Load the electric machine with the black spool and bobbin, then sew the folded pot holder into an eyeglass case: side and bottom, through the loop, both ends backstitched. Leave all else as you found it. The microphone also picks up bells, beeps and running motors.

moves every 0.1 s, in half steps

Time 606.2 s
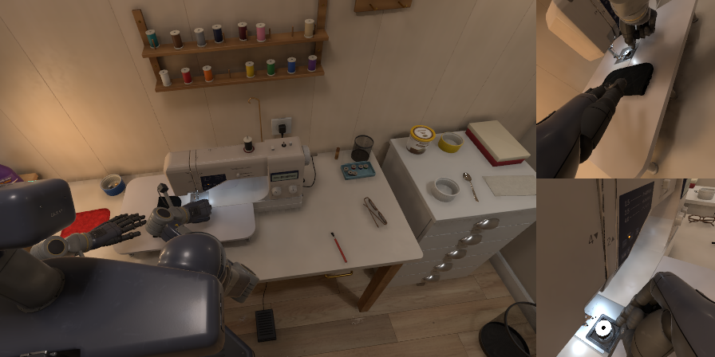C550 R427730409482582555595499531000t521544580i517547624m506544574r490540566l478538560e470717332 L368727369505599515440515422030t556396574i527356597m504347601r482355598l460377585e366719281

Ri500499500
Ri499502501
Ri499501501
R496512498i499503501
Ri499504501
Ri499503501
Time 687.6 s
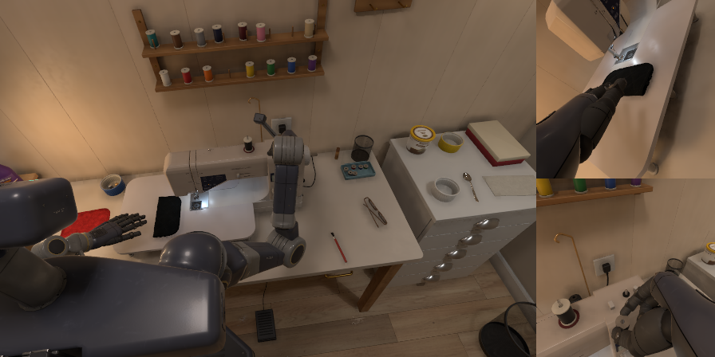C550 R498663416454582533560502580006t516532625i515563625m506544568r490542560l479541555e504693348 L368727370505599515440515422030t556396574i527356597m504347601r482355598l460377585e366719281

R527488529502488500500
R523494531502492500500
R519500530500496500500
R515506530500496500500
R513510532
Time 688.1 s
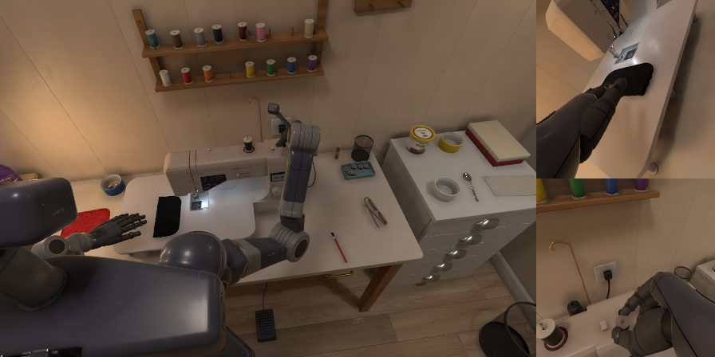C550 R504663425451582530554502584006t516532625i515563625m506544568r490542560l479541555e507688350 L368727370505599515440515422030t556396574i527356597m504347601r482355598l460377585e366719281

R510512533502496498500
R510514535
R510518535500498500500
R507520531500498500500
R504512517
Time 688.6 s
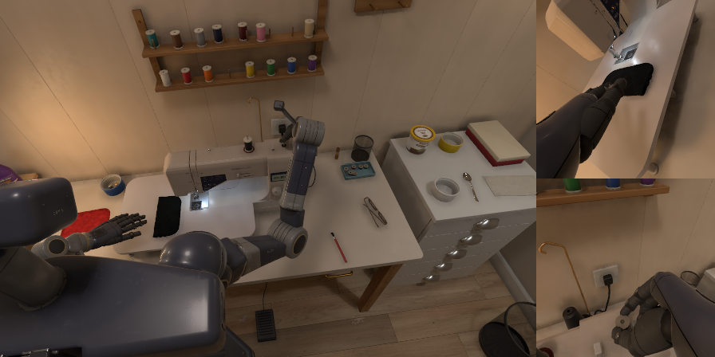C550 R507668435450582528552502586006t516532625i515563625m506544568r490542560l479541555e506688352 L368727370505599515440515422030t556396574i527356597m504347601r482355598l460377585e366719281

hold
hold
hold
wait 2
R496496498
R496496498500498500500
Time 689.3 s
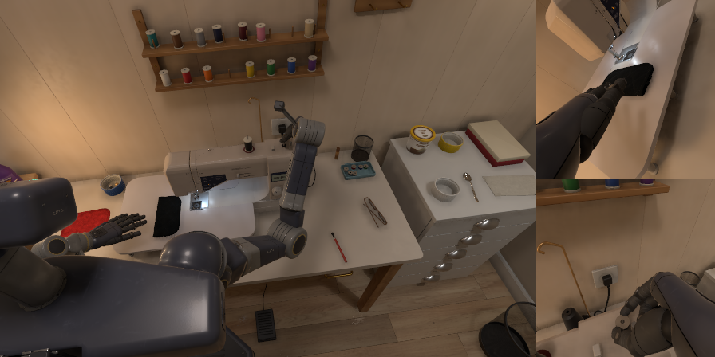C550 R507668435450582529552502585006t516532625i515563625m506544568r490542560l479541555e505688352 L368727370505599515440515422030t556396574i527356597m504347601r482355598l460377585e366719281

R496496498
hold
hold
R496500496
R496502496
R496504496
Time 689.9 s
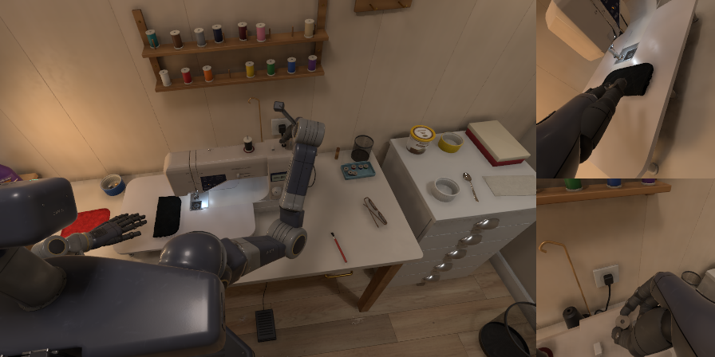C550 R507668435450582528551502586006t516532625i515563625m506544568r490542560l479541555e505688352 L368727370505599515440515422030t556396574i527356597m504347601r482355598l460377585e366719281

R496504496
R496504496
R496504496
R496504496
hold
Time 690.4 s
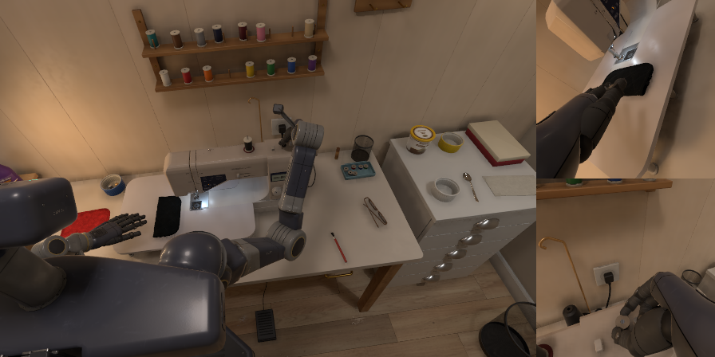C550 R506670434450582528551502586006t516532625i515563625m506544568r490542560l479541555e505689351 L368727370505599515440515422030t556396574i527356597m504347601r482355598l460377585e366719281

R498500498
hold
hold
R498500498
R498502500
hold
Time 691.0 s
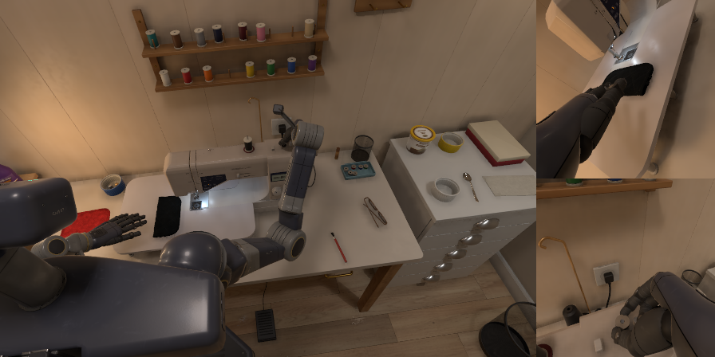C550 R506670434450582528551502586006t516532625i515563625m506544568r490542560l479541555e504690351 L368727370505599515440515422030t556396574i527356597m504347601r482355598l460377585e366719281

R498502498
R498502498
R498502498
R496500498
R496500498
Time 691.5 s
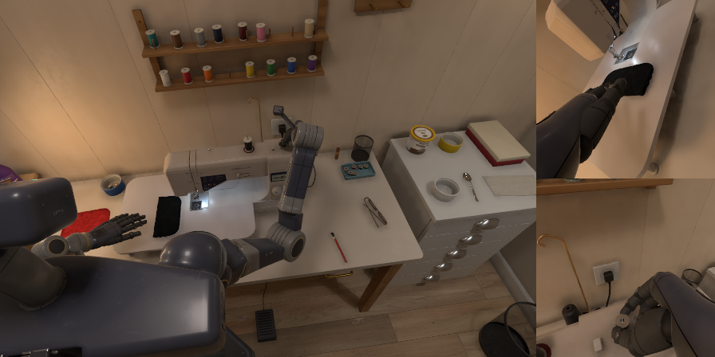C550 R506671434450582528551502586006t516533625i515563625m506544568r490542560l479541555e504690351 L368727370505599515440515422030t556396574i527356597m504347601r482355598l460377585e366719281

R496502498
hold
R498500498
hold
hold
